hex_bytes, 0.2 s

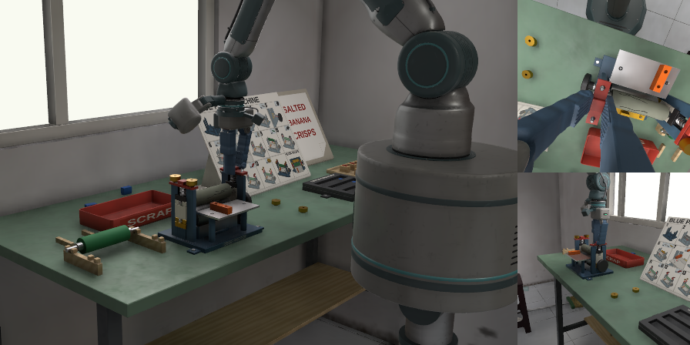R -59 383 1552, 1 100 0, -64 0 -77, 19. Camera 533, 1 24 97, 100 -2 0

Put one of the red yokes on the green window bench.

7FD7F7738800800800DBA
